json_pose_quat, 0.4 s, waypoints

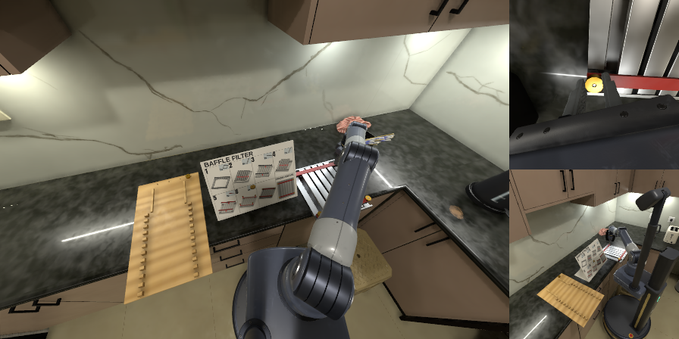R 658 -325 55, 0 0 -100, -62 78 0, 26. Base. Head 0 52. Camera 17 152 787, 62 0 -78, 0 -100 0
{"arm": {"position": [0.658, -0.325, 0.055], "rotation": [0.002, -0.331, 0.944, 0.001], "gripper": 0.026}, "base": [0.000, 0.000, 0.000], "head": [0.000, 0.899]}

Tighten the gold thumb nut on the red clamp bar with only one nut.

{"arm": {"position": [0.659, -0.325, 0.055], "rotation": [0.001, -0.331, 0.944, 0.001], "gripper": 0.041}, "head": [-0.001, 0.898]}
